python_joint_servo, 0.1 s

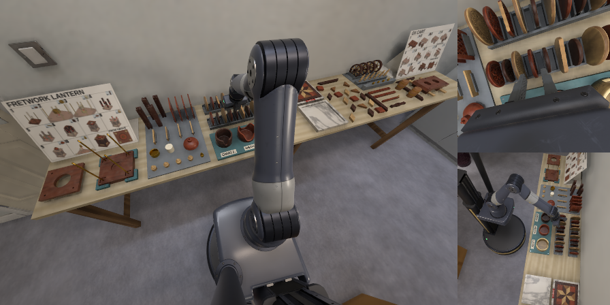R joints 2 41 81 6 35 -14, 637 -7 916, 40 5 -92, 13 -99 0, 32. Torso joints 474. Base. Head -12 57. Camera 10 140 1486, 53 -11 -84, -20 -98 0
arm.servo_j([0.037, 0.719, 1.406, 0.109, 0.611, -0.240])
arm.gripper.move(0.032)
torso.move(0.474)
base.move(0.000, 0.000, 0.000)
head.move(-0.202, 1.001)

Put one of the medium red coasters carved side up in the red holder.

arm.servo_j([0.038, 0.731, 1.404, 0.121, 0.594, -0.250])
arm.gripper.move(0.029)
